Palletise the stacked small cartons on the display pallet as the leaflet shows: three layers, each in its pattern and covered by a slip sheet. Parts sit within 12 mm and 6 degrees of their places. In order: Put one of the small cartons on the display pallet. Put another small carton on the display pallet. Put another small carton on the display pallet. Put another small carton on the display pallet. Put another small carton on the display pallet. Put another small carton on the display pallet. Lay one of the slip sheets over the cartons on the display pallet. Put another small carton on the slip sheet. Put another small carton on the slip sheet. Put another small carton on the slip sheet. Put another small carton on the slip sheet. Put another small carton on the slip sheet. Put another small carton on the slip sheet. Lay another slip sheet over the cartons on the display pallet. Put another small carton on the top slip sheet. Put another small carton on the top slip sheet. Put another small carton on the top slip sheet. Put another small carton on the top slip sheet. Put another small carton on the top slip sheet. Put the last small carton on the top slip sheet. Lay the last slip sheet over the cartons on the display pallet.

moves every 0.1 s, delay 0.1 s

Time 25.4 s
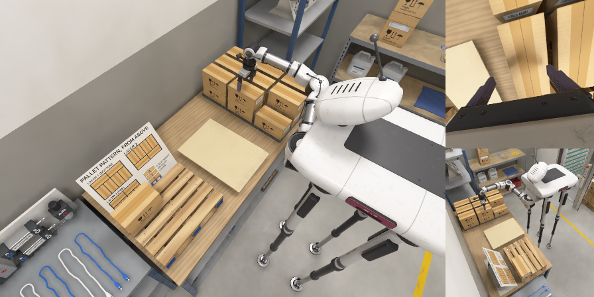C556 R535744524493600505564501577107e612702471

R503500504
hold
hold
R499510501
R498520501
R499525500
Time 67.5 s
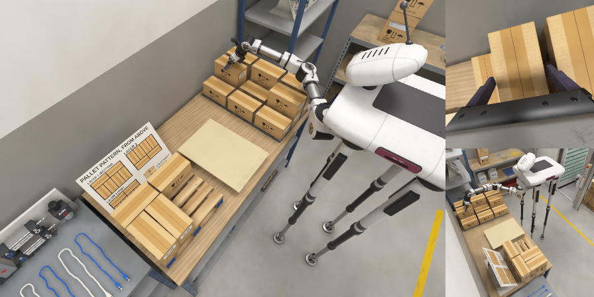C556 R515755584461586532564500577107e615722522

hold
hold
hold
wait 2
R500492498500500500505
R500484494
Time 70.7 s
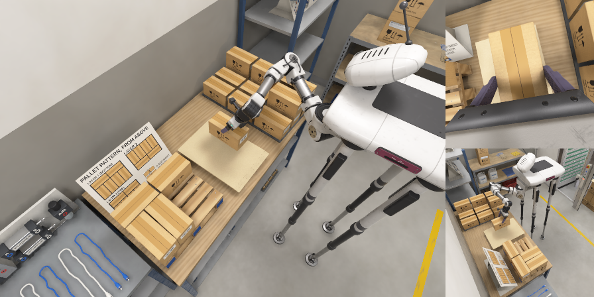C556 R510749446461586532563500578095e579696505

R497499443
R495500443499499500500
R493500444
R489500445
R485499445500499501500
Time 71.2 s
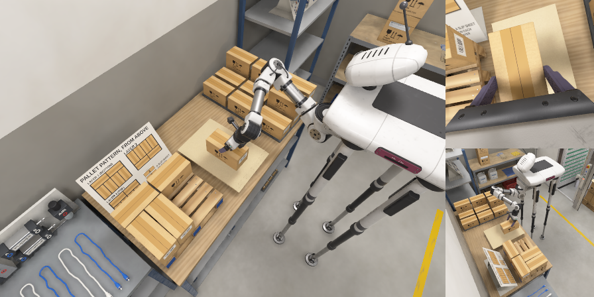C556 R507749420461587531562500578095e561692489

R482499446
R479499447
R476500449e472507451
R472500451
R468500453
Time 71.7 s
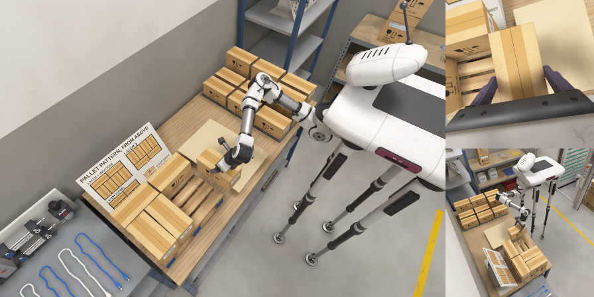C556 R496749392461587531562500579095e544692464

R466499455
R464500457
R462500460500499501500
R463499464
R466499468
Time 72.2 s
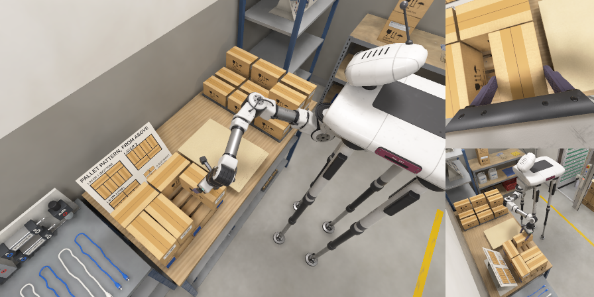C556 R478749370461587531561500579095e535697438

R473500475
R480500482
R489499491
hold
R499499501
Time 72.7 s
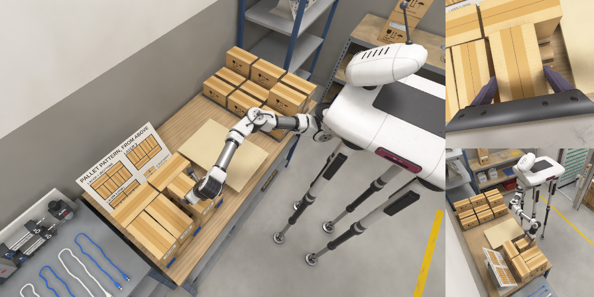C556 R467750359461587530561500579095e534702421

hold
R499501500
R493507499
R487513498
R487518499
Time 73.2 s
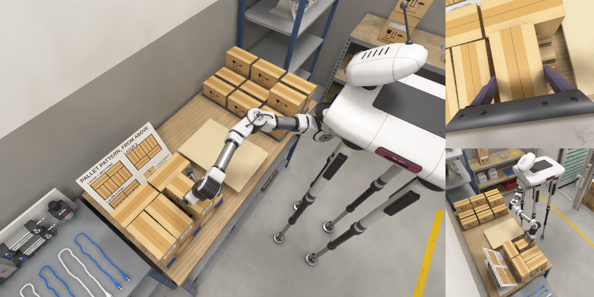C556 R465752359461587530561500579095e533704419

R492519501
R497515502
R499510502500500500514
R500505501500500500505
hold
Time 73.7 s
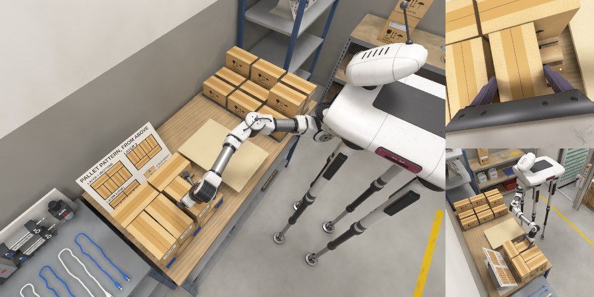C556 R462758360460587530561500579095e533707419

hold
hold
hold
R500498500500500501500
R500495500495500504500
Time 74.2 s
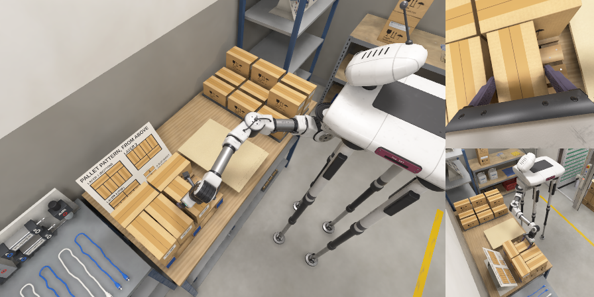C556 R462759360460587530561500579100e532708419

R500492500490500507500
R500490501488500509500
R500490499488500509500
R497494495
R494498492497500502500
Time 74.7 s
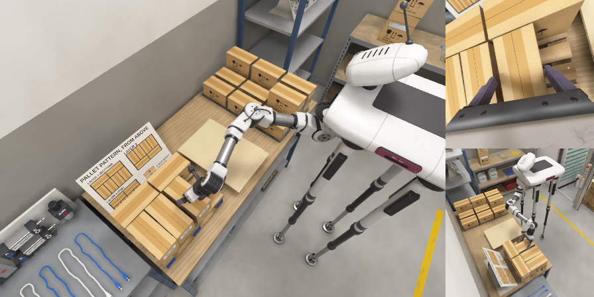C556 R462755360449584516560522577100e532705430

R494500491
R495500494
hold
R499501499
hold
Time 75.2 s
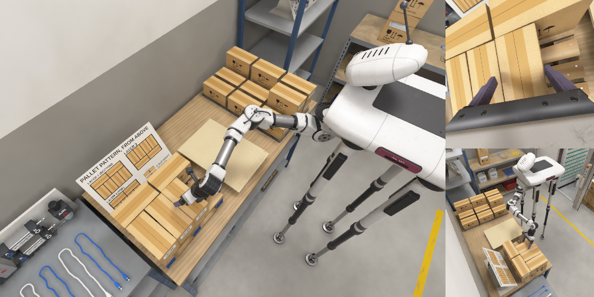C556 R460755357449584515560522577100e532705427

hold
R501494500
R501488502
R502483507
R504483514
R508487528
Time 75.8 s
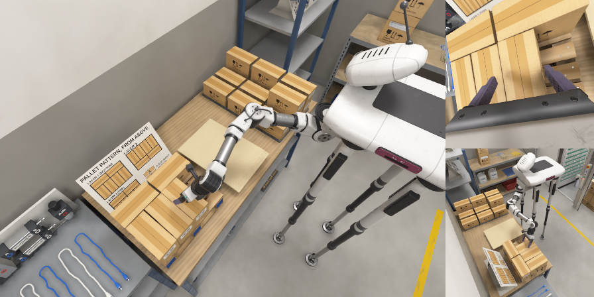C556 R461749359448584515560523577100e533702430

R512493543500500500510
R514497553
R516498555500500499500e508505557
R516498556e511508557
R516499556e516504555
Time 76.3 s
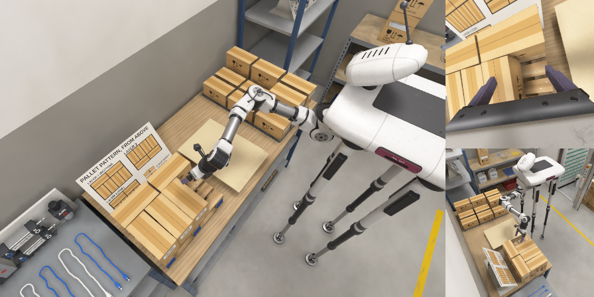C556 R469746385448584515559523577110e538701457

R516499557501501499500
R516499557502501499500
R516499557
R516499557502500499500
R516500557503501498500
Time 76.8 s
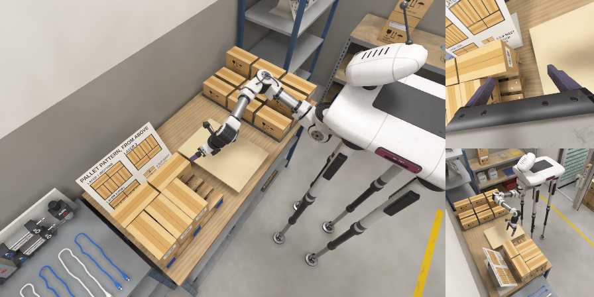C556 R476746411448584517560521577110e548699478

R516499556
R516499556502501499500
R516499557502500499500
R516499557503500499500
R516499557503501499500
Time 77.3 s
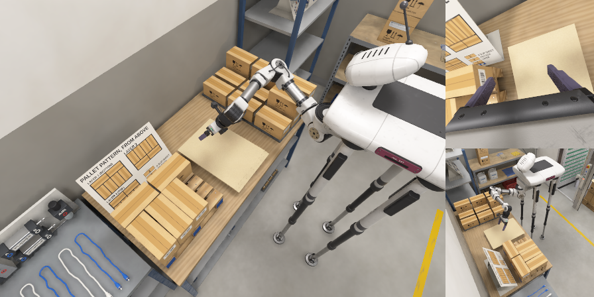C556 R486745444450584521561516578110e571700502

R516499556502501499500
R517500556502501499500e541510525
R516500557502501499500
R516499557502501499500
R516499556502500499500
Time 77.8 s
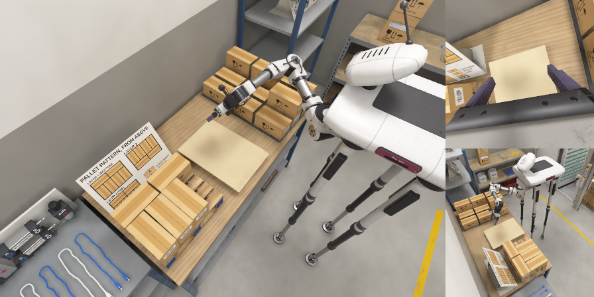C556 R494745470451584525562513577110e589703512

R517499556503500499500
R516499557503501499500
R516499557502501499500
R516499557502501499500
R517499556502501499500
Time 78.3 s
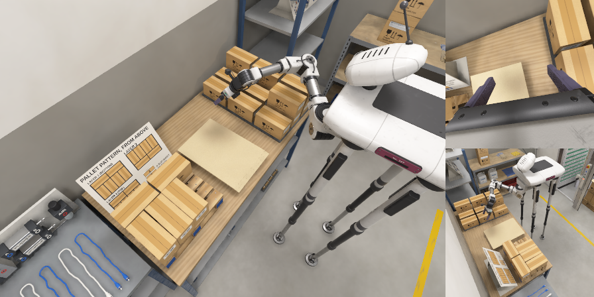C556 R502744499453584528563509578110e610707519

R517499556502501499500
R517499556503500499500
R516499556
R516499556502501499500
R516499557502501499500
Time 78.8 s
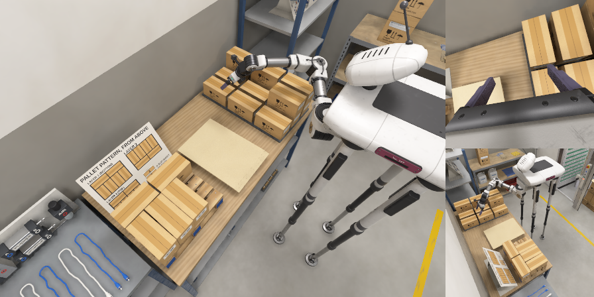C556 R511743529454583531563505578110e625711520

R517499557503501499500
R517499556503501500500
R517499556503501500500
R516499556
R516499556502501499500
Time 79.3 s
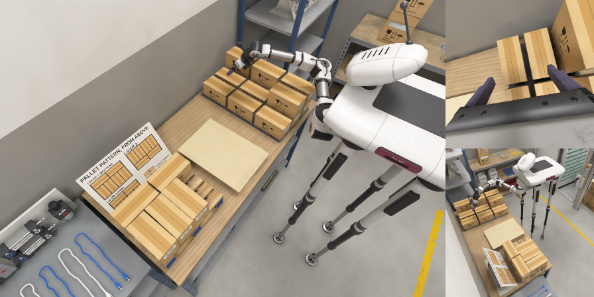C556 R520743558455582535564501577110e632715520

R516499556
R517499555
R517499555
R515499554
R514499551
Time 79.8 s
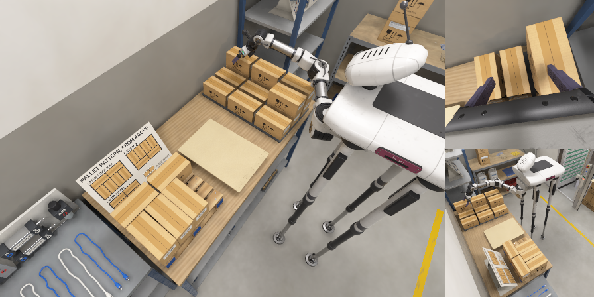C556 R529742590456582536564500577110e628717521

R513499546
R511498537
R507498526
R503499513
hold
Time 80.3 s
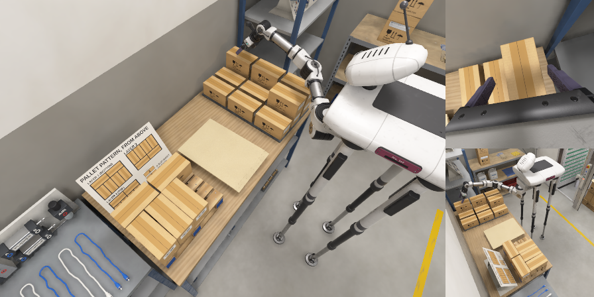C556 R534742607456582536564501577110e619717521

hold
R500500500
R500501501
R499509501
R499519500500499500500
R499525500
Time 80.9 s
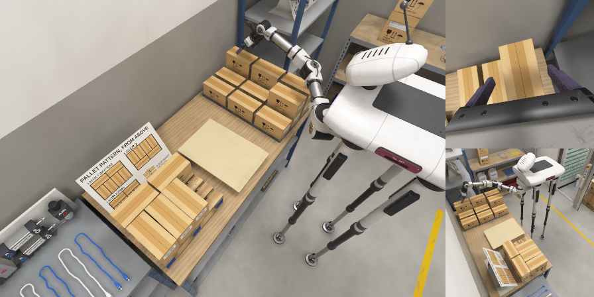C556 R534743607456582537564500577110e619718521

R500524500
R500520499
R500515500
R500508500
hold
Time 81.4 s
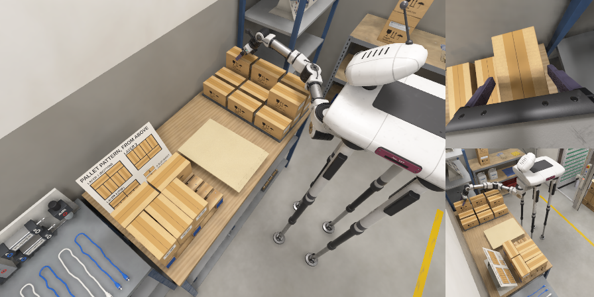C556 R534754607456582537564500577110e621724522

hold
R500500500500500500481
hold
hold
hold
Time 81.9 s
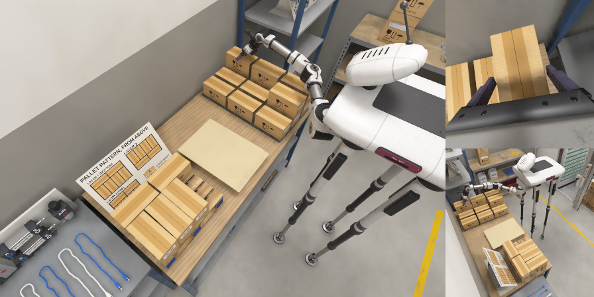C556 R534755607456582537564500577097e622724522

hold
hold
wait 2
R500489500500500500505
R499476499
R498461497
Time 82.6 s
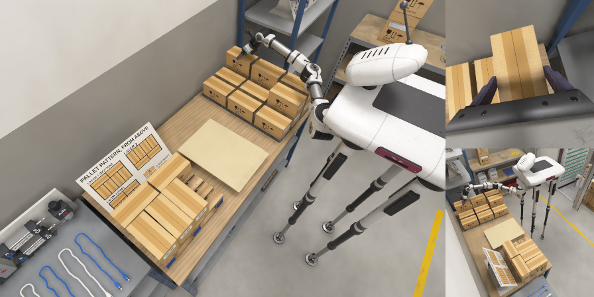C556 R534751607456582537564500577095e621722522

R496453493
R492450486
R486453477
R481464466
R477475457e504490498
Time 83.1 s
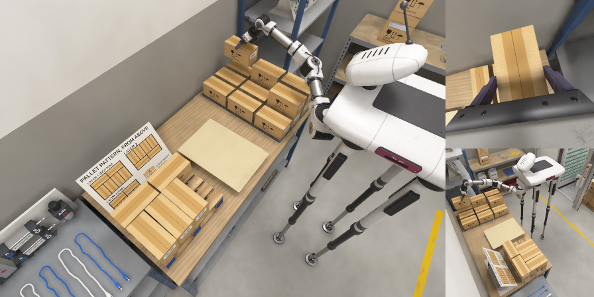C556 R528728597456582537564500577095e618710520

R477487451e508495499
R477495447
R478502445
R480505445
R483507444
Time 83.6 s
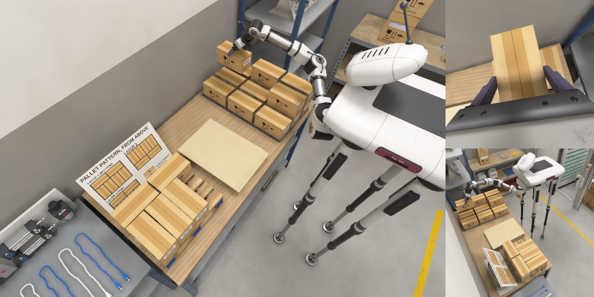C556 R518725573456582537564500577095e622708519

R485507444
R487506443
R489505442
R491505442
R493505442
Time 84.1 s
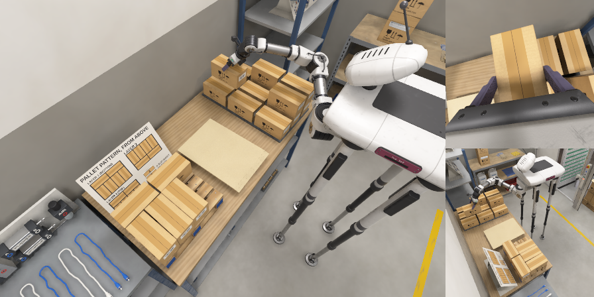C556 R510729540456582537564499577095e623704518

R494504442
R495504441
R496503441500499501500
R497503441
R498503441e482493497
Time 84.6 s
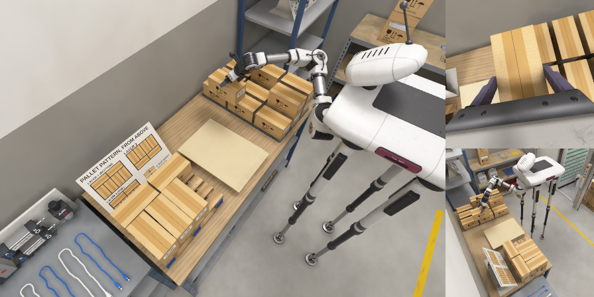C556 R508731513455581537564500577095e620699517

R499504441e473504500
R499504441e469505499
R499504441499499500500
R499504441
R500505441e462495490
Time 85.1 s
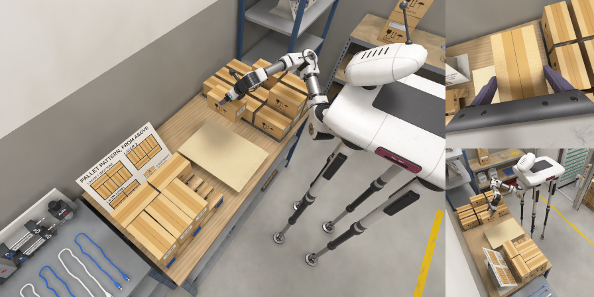C556 R507733482455582536563500578095e607698515

R500506441e455503489
R499507441e454499484
R498508442500499500500e455492478
R499508441
R498509441
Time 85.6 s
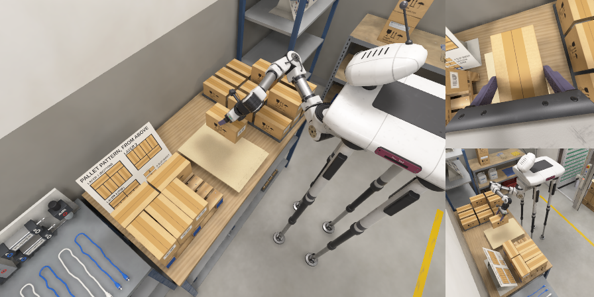C556 R507737452455582536563500578095e585695508

R497510442
R494510443
R493510443500499500500
R490510443
R487510443
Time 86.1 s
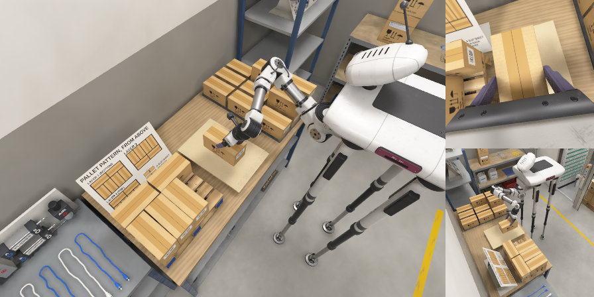C556 R504743422455582536562499578095e561690489

R483510444
R480509446
R475508448
R471507451500499501500
R469505456
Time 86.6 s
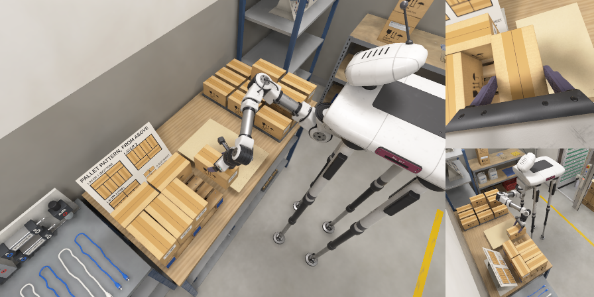C556 R491748391455582536562499578095e541693457

R469503463
R473501472
R479501481
R488500491
hold
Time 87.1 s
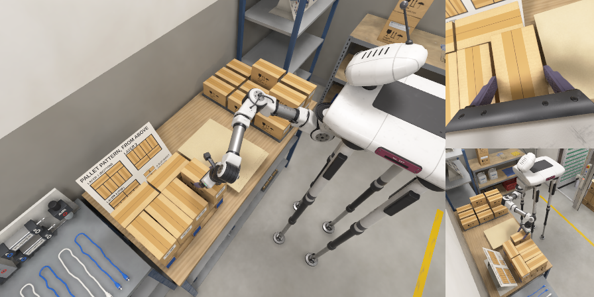C556 R479750378455582536562499579095e536697442

hold
hold
R498507501
R495514502500499500500
R495519503
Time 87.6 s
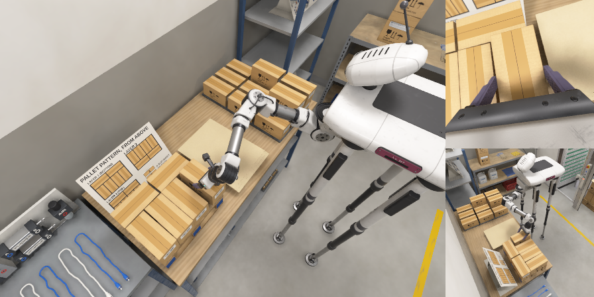C556 R479751378455582535561500579095e536697442

R497518502
R499514501
R500509501500500500514
R500504500500500500505
R500503500
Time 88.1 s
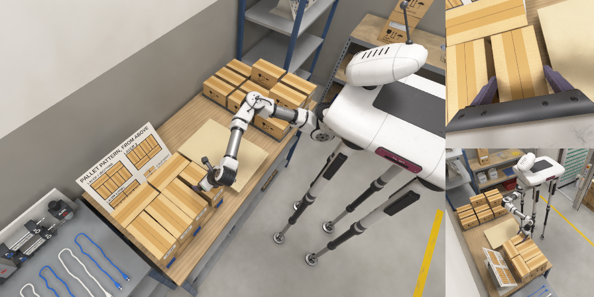C556 R478758379454582535561500579095e534701443

hold
R500501500499500501500
R500495500495500504495
R500491500490500507500
R500490501488500509500
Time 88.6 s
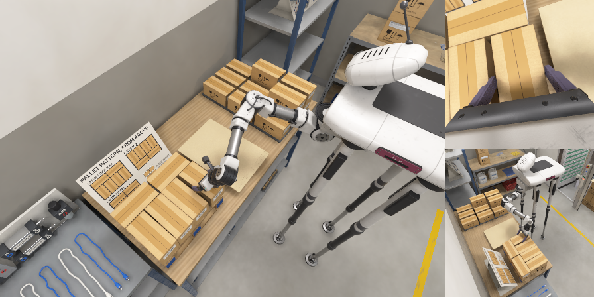C556 R477758379451582531561506579100e535701445

R500490500488500509500
R497494496492500506496
R494497492
R494501492
R496501494500500500506
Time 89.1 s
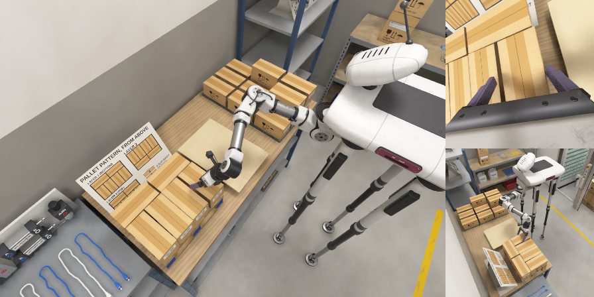C556 R476754377443580520559523577104e536700452

R498500497500500500500
R499500499
hold
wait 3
R501494500
R501487501
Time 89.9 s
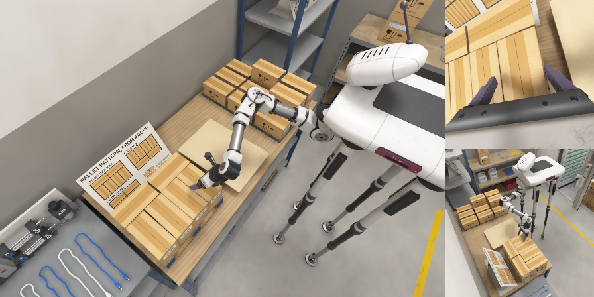C556 R475754376443580520560523577100e536700450

R501478501499499499500
R502474499498497498500
R504475494494492496500
R507481490491488494460
R511488487490486492460
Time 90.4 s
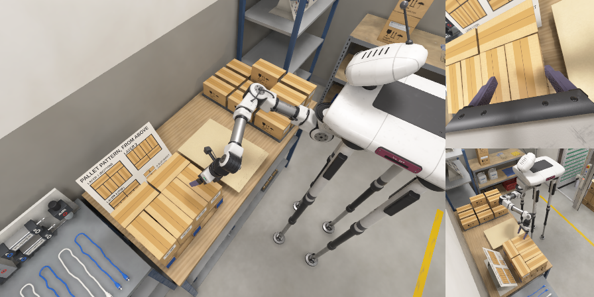C556 R476744375445582514556524579100e538697453

R515493484490486492460
R517497481489485492500e498517513
R518500481489485492460e497521512
R518502482489485491460
R518502481489485491466
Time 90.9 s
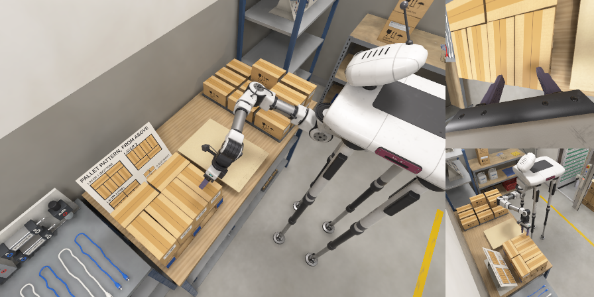C556 R485740366458589482536534587060e537705461

R519502481489485492500
R519502482489486492500
R518502483490487492500
R516501484491488493500
R516501485493490495500
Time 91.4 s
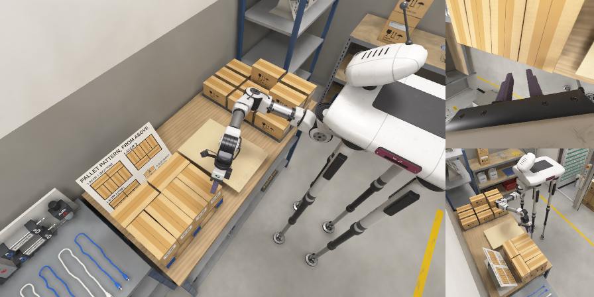C556 R494741357479588457520547586026e536716463

R514501487495493496500
R509501492
hold
R501500499
hold
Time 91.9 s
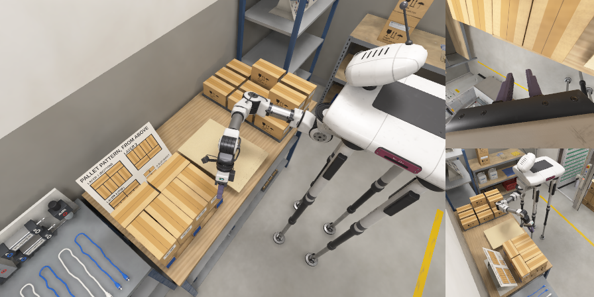C556 R499741352487586450515551585026e535719463

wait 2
B498501500
B491503500
B481507500
B471510500
B462514500
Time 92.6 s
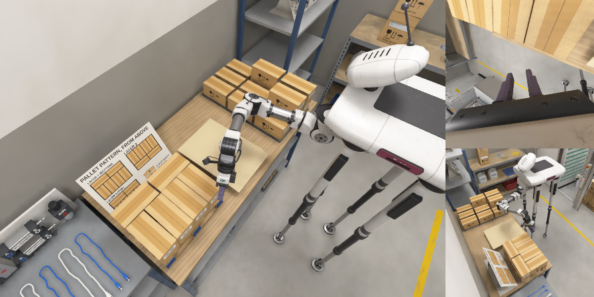C556 R502741348487586450515551584026e539719457

B454516499
B447519499
B441520499
B437522500
B434523500
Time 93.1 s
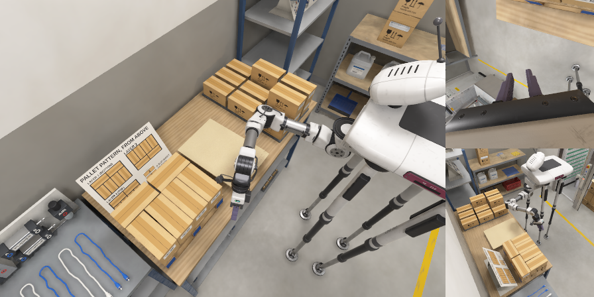C556 R515741328486586450515551584026e551719438

B433523500
B433523499
B435522499
B439521499
B445520500
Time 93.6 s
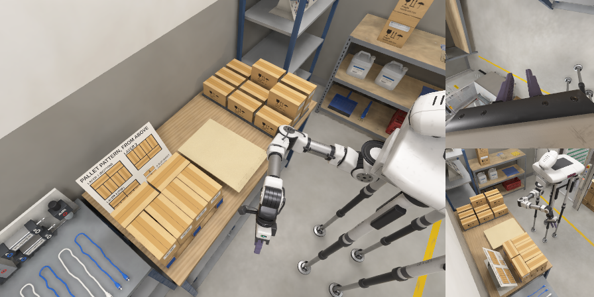C556 R537741294486586451515551585026e575719402

B451518500
B458515500
B467511499
B476508499
B486505500
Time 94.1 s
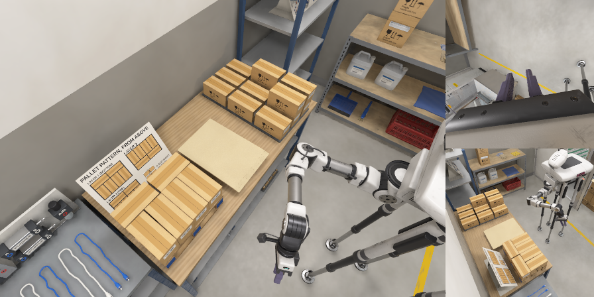C556 R549741275486586451515551585026e585719386

hold
hold
hold
hold
hold
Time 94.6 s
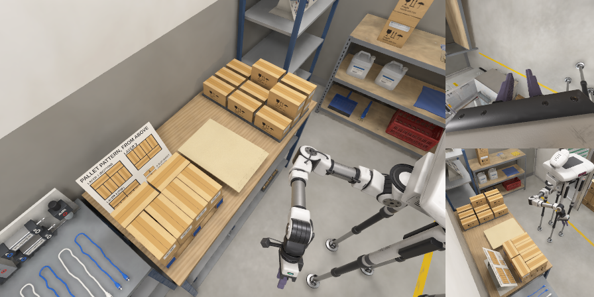C556 R551741273486586450515551584026e587719383

hold
hold
hold
hold
R501500499498499500500
R501500498496498499500e502502506
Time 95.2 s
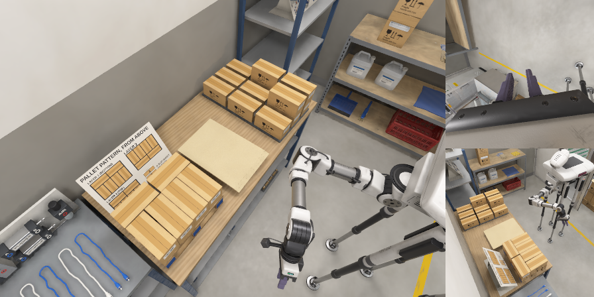C556 R551741272486586450515551584026e587719382

R502500497493497499500e503503509
R502499496491496499500e504503511
R503498495488495498500e505506514
R502496495485495498500e506507516
R501492496483496499500e508510520
